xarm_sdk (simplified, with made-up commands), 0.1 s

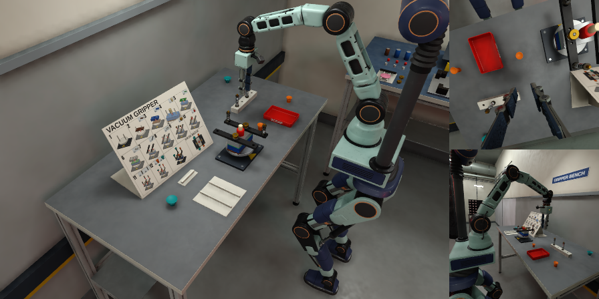R 559 52 1041, -1 0 -100, 0 100 0, 36. Base. Camera -103 1245 1857, 41 -63 -65, -84 -54 0
arm.set_servo_cartesian([558.6, 51.6, 1040.5, 180.0, -0.3, -179.8])
arm.set_gripper_position(225)
base.move(0.0, 0.0, 0.0)

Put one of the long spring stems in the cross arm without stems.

arm.set_servo_cartesian([596.8, 18.3, 1032.5, 180.1, 0.1, -179.8])
base.move(0.1, 0.0, 0.0)
